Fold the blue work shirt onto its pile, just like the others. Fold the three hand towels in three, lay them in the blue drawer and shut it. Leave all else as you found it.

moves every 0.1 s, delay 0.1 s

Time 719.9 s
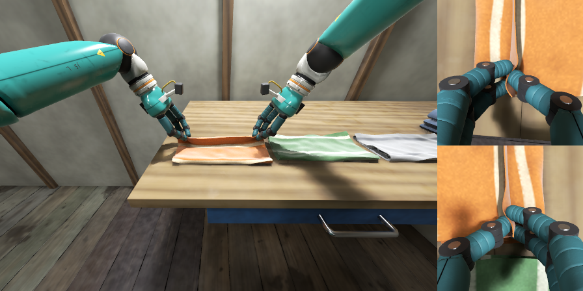C532 R531551347454589508501491600000t500495646i512504647m488506648e569454285 L473551347546588508499509400000t500506646i512494648m488495648e421510273 E500532

hold
R501501501
L499501500
hold
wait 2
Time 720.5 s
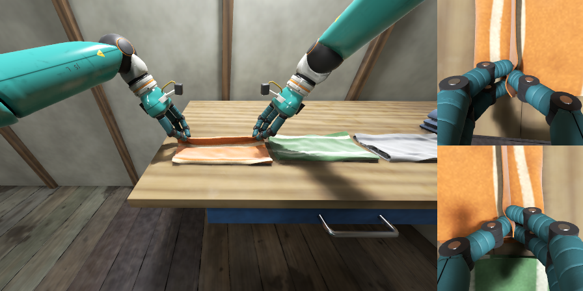C532 R531552347454589508501491600000t500495646i512504647m488506648e569454285 L473551347546588508499509400000t500506646i512494648m488495648e421510273 E500532

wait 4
R500501503498500499500 L500501504498500501500
R500502506497500499500 L499501508496500501500
R501503507496500499500 L499501510496500501500
R501502507496500499500e497518502 L499502509496499501500
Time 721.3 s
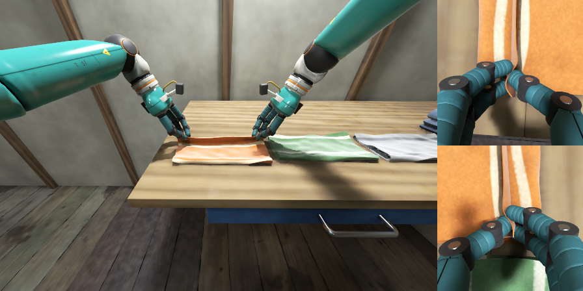C532 R531552349455589506500494600000t500495646i512504647m488506648e567456285 L472552349545589504499505400000t500506646i512494648m488495648e424507275 E500532

R502502507496500499500e497520501 L499502509496499501500
R502502506496500499500e495520501 L499501508497500501500
R501501504 L499501504498500501500
hold
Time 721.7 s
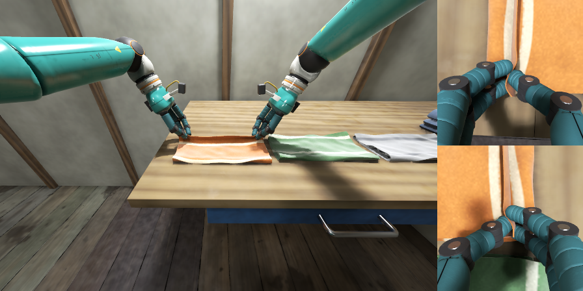C532 R532553352456590500500500600000t500495646i512504647m488506648e565465286 L472553352544590500499500400000t500506646i512494648m488495648e430500279 E500532

hold
R500500500
Rt500515493 L499500501
R501501501t500509495i500493496m500491495 L499500502t500490495i500508496m500508496
R501500503t500503498i500498498m500496497 L500500503t500496497i500503497m500503497
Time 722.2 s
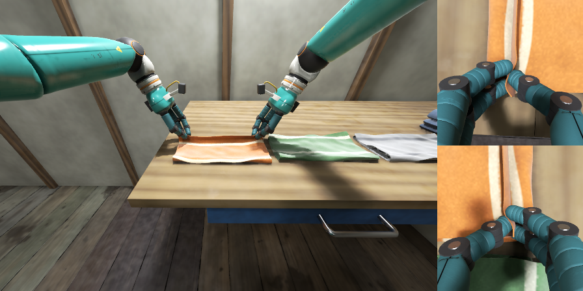C532 R532553352456590500500500600000t500495646i512504647m488506648e565466286 L472553353544590500500500400000t500506646i512494648m488495648e430499280 E500532

R501499505t500490499i500510499m500509498 L500500505t500510499i500491499m500490499
R501499506t500497500i500503500m500501499 L499499506t500502499i500499499m500498499
R501499507t500489499i500511499m500510499 L499498508t500511500i500491500m500489500
R500499507t500487500i500514500m500513500 L501498507t500513500i500487500m500487500
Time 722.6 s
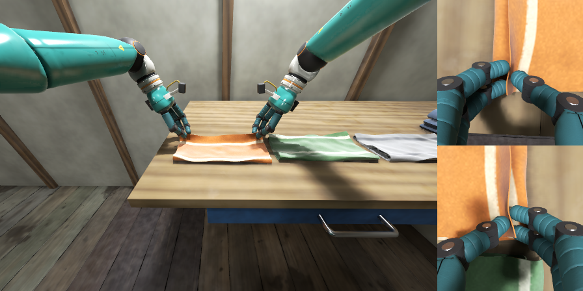C532 R532553354456590500500500600002t500490645i512509647m488509646e564469286 L472552355544590500500500400003t500511645i512490646m488491647e433496281 E500532

R500497507i500512500 L505498504500502500500i500488500m500488500e510482506
R501497506 L502498503t500507500e505480506
R501497504 L495496506501498500500e501483504
L494497504e499492502
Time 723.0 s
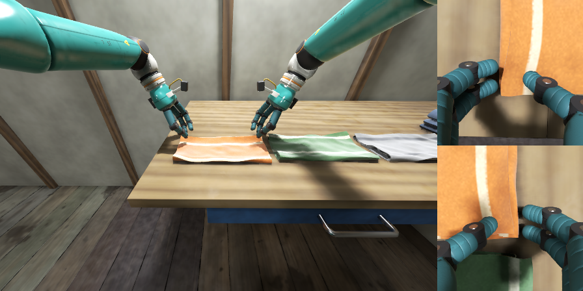C532 R532552357456590500500500600026t500478645i512521647m488521646e561475286 L473552357544590499498500400026t500523645i512479646m488479647e437488284 E500532

L498499501e500497501
Le500500501
hold
hold
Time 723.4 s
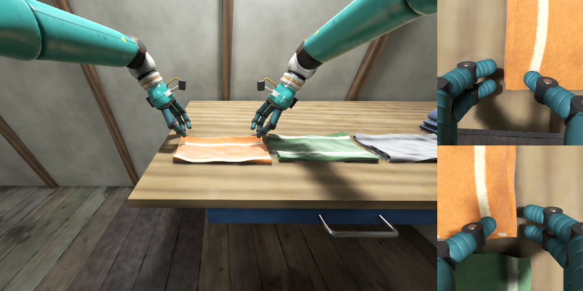C532 R533552357456590500500500600028t500477645i512522647m488522646e560478286 L471551358544590500500500400028t500523646i512478647m488478647e437486285 E500532

hold
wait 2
R499501500
hold
hold
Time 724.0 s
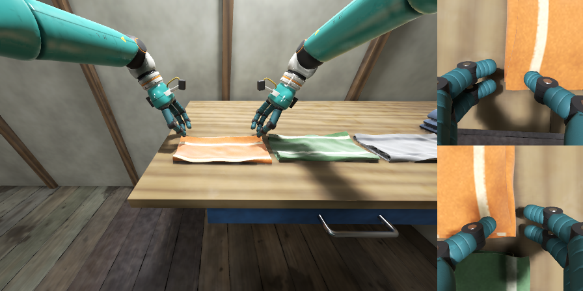C532 R533552357456590500500500600028t500477645i512522647m488522646e560478286 L471551358544590500500500400028t500523646i512478647m488478647e437486285 E500532

hold
R502491500503500499500t500497500i500503500m500503500 L498492501502500502500t500503500i500497500m500497500
R503482499505501498500 L495484500504501503500
R503476497506501497500 L494480498506501503500t500502500i500498500m500498500
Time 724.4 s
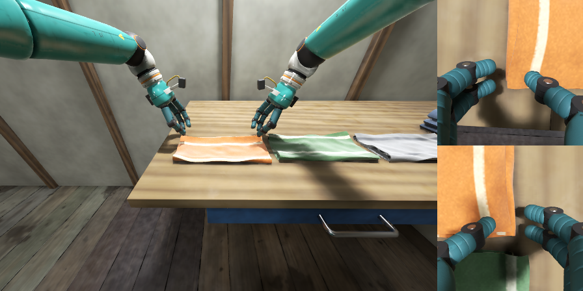C532 R533549357457590503501497600030t500476645i512523647m488523646e562473286 L471549358542591502500502400030t500524646i512477647m488477647e434486284 E500532

R503481494506500497500t500498500i500502500 L495482496506500504500t500501500i500499500m500499500
R505476493508500497500t500497500i500504500m500503500 L494479494507499505500t500502500i500498500m500498500
R507468489510501497500t500497500 L494473491509499507500e464496491
R508464482512501497500t500495500i500506500m500506500 L493472484510499508500t500503500i500497500m500497500
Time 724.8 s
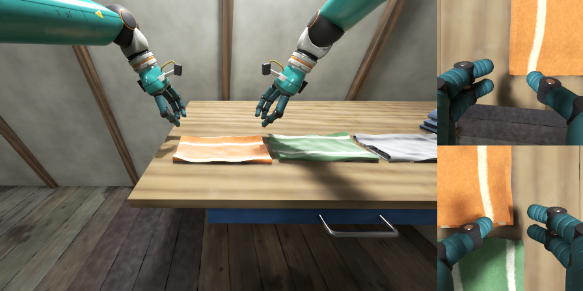C532 R535539355462591514501486599036t500473645i512526647m488526646e567450284 L468540356535593512500513401035t500526646i512475647m488475647e418485282 E500532

R510464476513500497500 L493473478511499509500
R509471479511498499500m500503500 L494478480509499507500
R504487489 L498490489504500504500i500499500
R501499498
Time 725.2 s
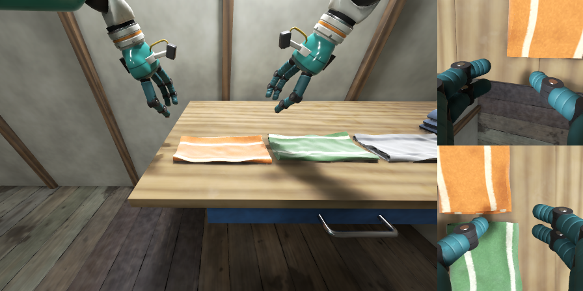C532 R539525347464588530500468595045t500468645i512531647m488531647e576427275 L465529349524593527499528404039t500529646i512473647m488473647e403482277 E500532

hold
hold
hold
L500499499
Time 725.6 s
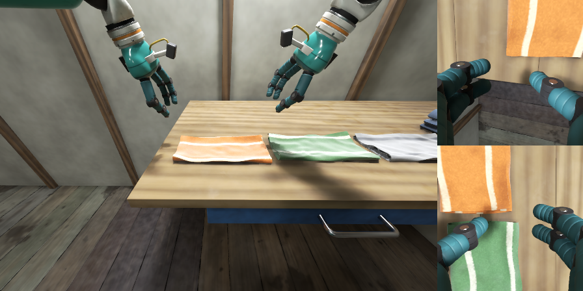C532 R539525347464589529500469595045t500468645i512531647m488531647e577426274 L465529349524594526499527404039t500529646i512472647m488472647e403481277 E500532

hold
L500500500
hold
hold
B498499500
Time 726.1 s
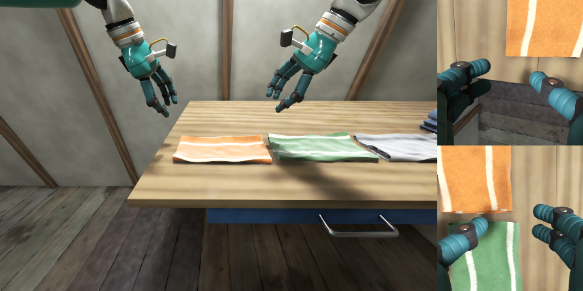C532 R539525347464589529500469595045t500468645i512531647m488531647e577427274 L465529349524594526499527404039t500529646i512472647m488472647e403481277 E500532

B489497500
B475493500
B461490500
L502496495 B452487500
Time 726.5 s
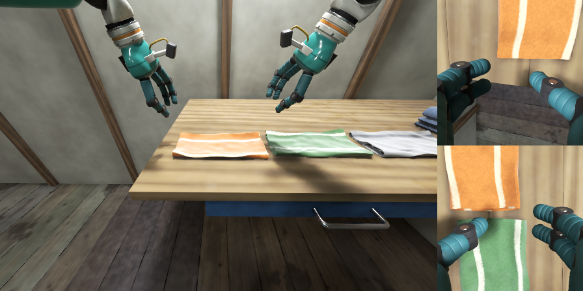C532 R539525347464589528500470595045t500468645i512531647m488531647e576426275 L465530349524594525499527404040t500529646i512472647m488472647e403481278 E500532

B448486500
B451487499
B459489499
B472492500
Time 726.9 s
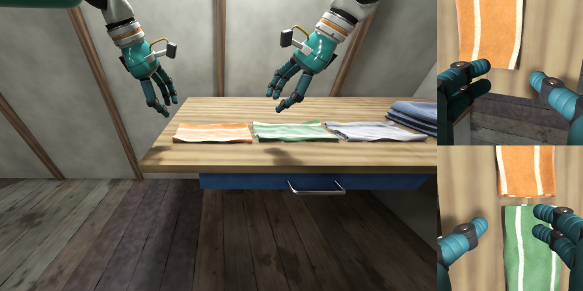C532 R539525347464589529500469595045t500468645i512531647m488531647e576427277 L465529349524594526499527404040t500529646i512472647m488472647e402481280 E500532

B487496500
hold
hold
hold
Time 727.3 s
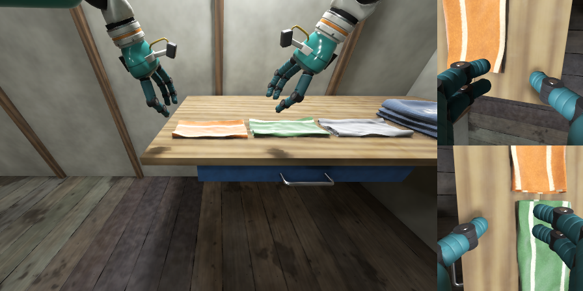C532 R539525347464589529500469595045t500468645i512531647m488531647e577427274 L465529349524594526499527404040t500529646i512472647m488472647e403481277 E500532

hold
hold
hold
hold
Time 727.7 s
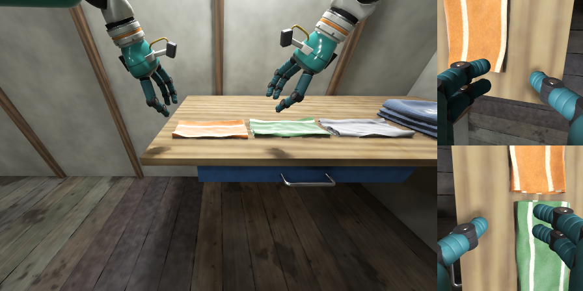C532 R539525347464589529500469595045t500468645i512531647m488531647e577427274 L465529349524593526499527404040t500529646i512472647m488472647e403481277 E500532

hold
hold
R504501494503499504500
R507504490505499508500
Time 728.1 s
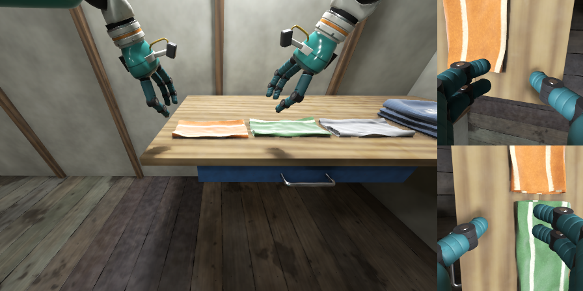C532 R539525347463588529500468595045t500468645i512531647m488531647e577427274 L465529349524594526499527404040t500529646i512472647m488472647e403481277 E500532

R509507488506499509500
R509507487506499509500
R509508486506499508500
R508509486507500507500
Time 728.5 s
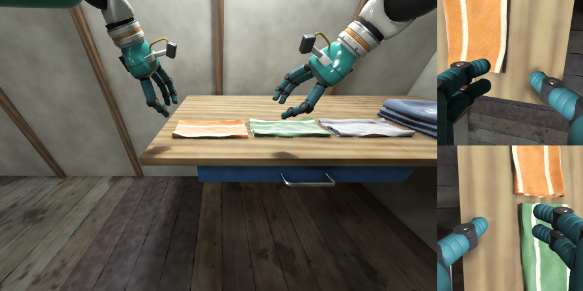C532 R542528341451580536503460592045t500468645i512531647m488531647e592431270 L465529349524594526499527404040t500529646i512472647m488472647e403481277 E500532

R508510486507500506500
R509510486507500505500
R509511486507500504500
R509512485507501503500
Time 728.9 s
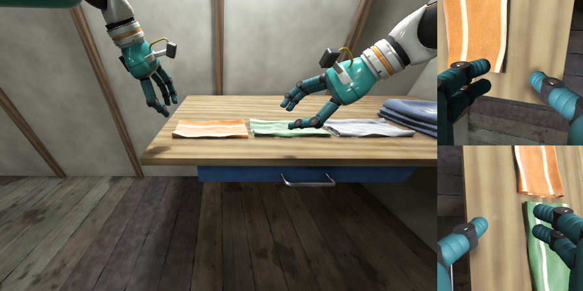C532 R546532335445571544507451587045t500468645i512531647m488531647e607439264 L465529349524594526499527404040t500529646i512472647m488472647e403481277 E500532

R510512484507501502500
R510512483507501501500
R510514482507502501500
R510514482506502500500
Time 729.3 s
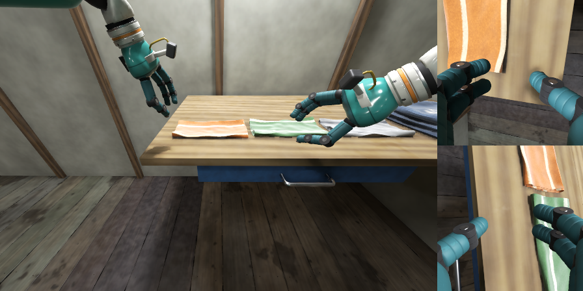C532 R550537328445565553509442581045t500468645i512531647m488531647e619449256 L465529349524594526499527404040t500529646i512472647m488472647e403481277 E500532

R511515482506502499500
R510515483506501498500
R510516484506501497500
R509515485507502496500
